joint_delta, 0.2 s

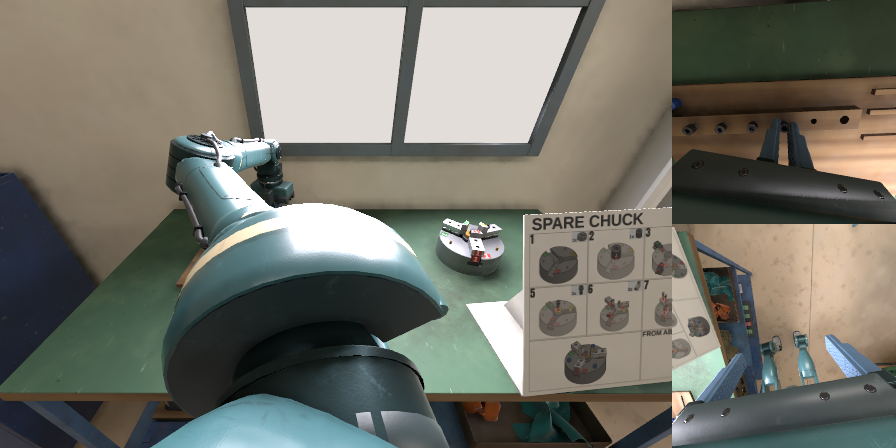R joints 107 18 -73 76 -79 115 -117, 475 -74 332, 0 0 -100, 0 -100 0, 110. L joints 82 120 -106 52 108 -74 -8, -7 789 50, 1 0 -100, 89 -45 1, 12. Torso joints 361. Base. Head 80 34. Camera 45 87 488, 15 82 -56, 98 -18 0

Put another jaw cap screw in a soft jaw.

R500501500500500500500500 L464512557514495471507495 B500500500 E500500
